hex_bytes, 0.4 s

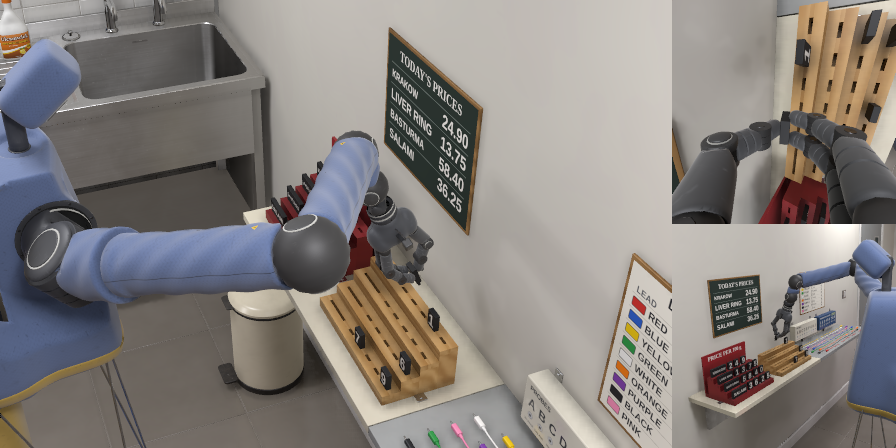R 175 1244 1595, 38 91 17, -84 42 -35, 7, tips 0 -14 175, 15 16 178, -15 16 177. Base. Camera 1449, 0 58 82, 100 -1 0

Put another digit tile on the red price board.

3EA7A76FB7B17FE800FFF800800800800800800800800800800800800
